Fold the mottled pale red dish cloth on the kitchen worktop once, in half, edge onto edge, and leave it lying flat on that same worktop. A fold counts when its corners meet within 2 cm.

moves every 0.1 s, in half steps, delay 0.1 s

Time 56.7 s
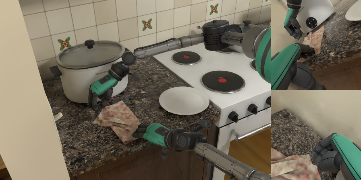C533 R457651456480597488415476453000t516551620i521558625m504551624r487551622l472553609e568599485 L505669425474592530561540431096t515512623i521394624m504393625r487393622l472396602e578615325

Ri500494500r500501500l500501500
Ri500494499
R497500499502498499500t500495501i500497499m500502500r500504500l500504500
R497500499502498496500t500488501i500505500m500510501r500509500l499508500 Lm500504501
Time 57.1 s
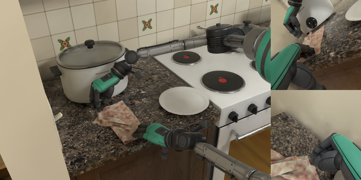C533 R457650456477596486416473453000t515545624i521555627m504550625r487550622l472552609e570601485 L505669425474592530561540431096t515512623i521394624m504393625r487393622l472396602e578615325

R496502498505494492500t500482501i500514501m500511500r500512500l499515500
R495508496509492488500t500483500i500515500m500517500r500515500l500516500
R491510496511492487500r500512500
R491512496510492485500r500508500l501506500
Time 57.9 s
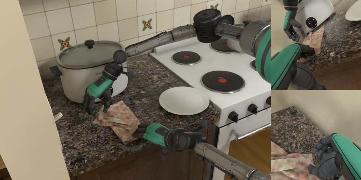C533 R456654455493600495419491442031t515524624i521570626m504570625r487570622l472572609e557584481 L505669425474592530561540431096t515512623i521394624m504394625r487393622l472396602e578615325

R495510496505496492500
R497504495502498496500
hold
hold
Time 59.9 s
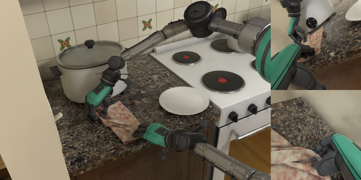C533 R456662455498600499421498439002t516544619i520558623m504563623r487563622l472566609e549579476 L505669425474592530561540431096t515512623i521394624m504394625r487393622l472396602e578615325

R505506504t501509497i500492498m500497500r500496500l500496500
R508508505t501510497i499490498m500496500r500496500l500496500
R508508505t501510496i499490497r500497500l500497500
R509508506t501511495i500489496m500496499r500497500l500497500
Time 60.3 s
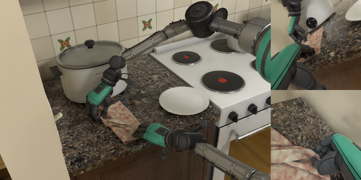C533 R457662456497600499421497439000t516545620i520558624m504559623r487559622l472561609e551579476 L505669425474592530561540431096t515512623i521394624m504393626r487393622l472396602e578615325

Rt501512495i500488496m500496499r500497500l500497500
R506508506
Ri499488496 Lm500505500
Rt501513495i499487496m500498500r500498500l500498500
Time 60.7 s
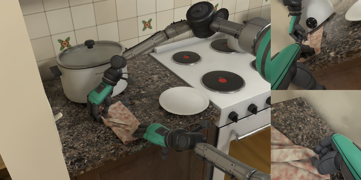C533 R457662456497600499421497439000t516545620i521558625m504556623r487555622l472557609e552580477 L505669425474592530561540431096t515512623i521394624m504393626r487393622l472396602e578615325

Rt501513494
Rt502514494i499486495m500497499 L500504500
Ri499485495r500499500l500499500 Lm500504501
Rr500499500
Rt502515493m501497499l500499500
R498502501500500500500r500499500l500499500
R499500503t502516493r500499500
R503498505498502501500i500485494m500497499l500499500
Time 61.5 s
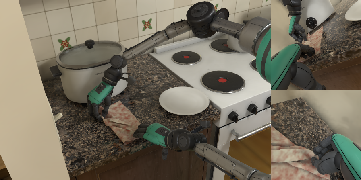C533 R457661456497600499421497439000t516544621i520557625m504555623r487553622l472555610e552580477 L505669425474592530561540431096t515512623i521394624m504394625r487393622l472396602e578615325

R506488506497502502500 L499506498
R505476504495502503500m500496499r500499500
R503466501492502507500t502516493l500499500 L502504499m501503502
R504466500490504511500
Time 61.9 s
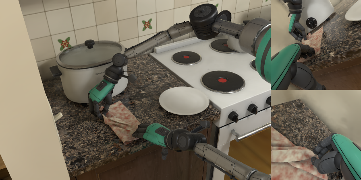C533 R458659457496600497420495440000t516545621i522557626m504554624r487552622l472554610e556583480 L505669425474591530560540431096t515512623i521394624m504394625r487393622l472396602e578615325

R505468501489506513500t502517492i498484494r500499500 L500504500
R507468508489506516500
R505472509490504515500 Lm500503501
R505478509491504512500t502517492m500497498 L499504498
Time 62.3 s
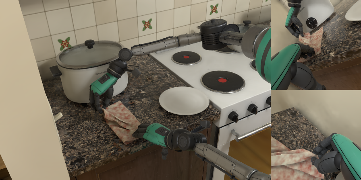C533 R459652458486599490419483444000t516545622i521557626m504554624r487551622l472553610e566598484 L505669425473591530561540431096t515512623i521394624m505394626r487393622l472396602e578615325

R503486505l500499500
hold
hold
L502504499m500503500
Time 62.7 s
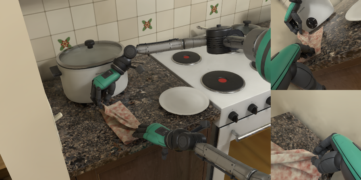C533 R460648459480597487419476446000t516545622i520557626m504554624r487551622l472552610e570602485 L505669425474592530561540431096t515512623i521394624m504394626r487393622l472396602e578615325

Lm499503500
R498500501498500501500
R498500501
Lm500503501
R499500498
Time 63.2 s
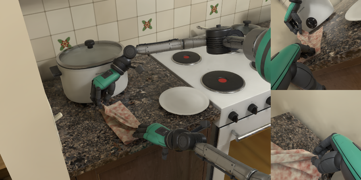C533 R459649459480597486419476446000t516545622i520557626m504554624r487551622l472552610e570602485 L505669425474592530561540431096t515512623i521394624m504393625r487393622l472396602e578615325

L499504498
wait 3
R501496502505500504500
R505492504509502511500
R511488507514502519500
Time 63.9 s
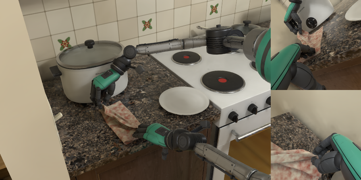C533 R459648459479597487420475446000t516545622i520557626m504554624r487551622l472552610e570602485 L505669425474592530561540431096t515512623i521394624m504393625r487393622l472396602e578615325

R515488510517502525500
R516492511519504528500e551522507
R518498515519504528500
R519504516519506528500
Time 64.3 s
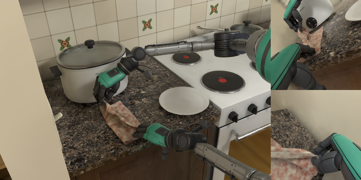C533 R461646461464593499423469445000t516545622i520557626m504554624r487551622l472552610e579607486 L505669425474592530561540431096t515512623i521394624m504393625r487393622l472396602e578615325

R521510520518508529500 Lm499504501
R522514522516508530500
R524518520515508528500
R523520519512508523500
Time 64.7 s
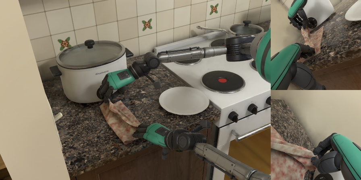C533 R465647466446583513427461444000t516545622i520557626m504554624r487551622l472552610e591613486 L505669425474592530560540431096t515512623i521394624m504393625r487393622l472396602e578615325

R521522520508506521500 Lm500504501
R518520517505504516500
R512518512505504511500
R506510506
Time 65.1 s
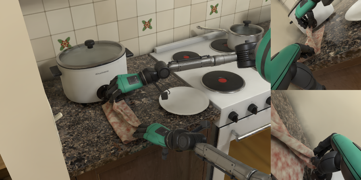C533 R469651470435573521431454445000t516545622i520557626m504554624r487551622l472552610e599619483 L505669425474592530560540431096t515512623i521394624m504393625r487393622l472396602e578615325

hold
hold
hold
R498492497498500497500 Lm500504501
